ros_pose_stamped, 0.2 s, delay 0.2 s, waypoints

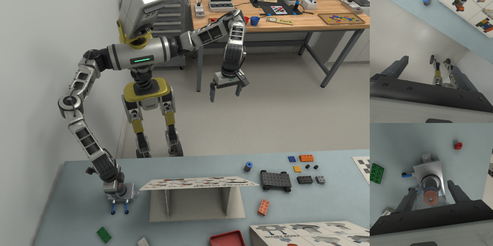R 591 -240 79, 0 0 -100, -97 24 0, 79. L 446 300 344, 0 0 -100, 0 -100 0, 110. Base. Camera 1018 -55 958, -61 18 -77, 30 95 -1
right_pose: {position: {x: 0.5915, y: -0.2401, z: 0.0790}, orientation: {x: 0.617, y: -0.787, z: 0.000, w: 0.000}}
right_gripper: {position: 0.0787}
left_pose: {position: {x: 0.4456, y: 0.3000, z: 0.3438}, orientation: {x: 1.000, y: 0.000, z: 0.000, w: 0.000}}
left_gripper: {position: 0.1100}
base: {forward: 0.0000, left: 0.0000, turn_left: 0.000}

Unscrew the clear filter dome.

right_pose: {position: {x: 0.5922, y: -0.2401, z: 0.0795}, orientation: {x: 0.216, y: -0.976, z: 0.000, w: 0.000}}
left_pose: {position: {x: 0.4457, y: 0.3000, z: 0.3436}, orientation: {x: 1.000, y: 0.000, z: 0.000, w: 0.000}}
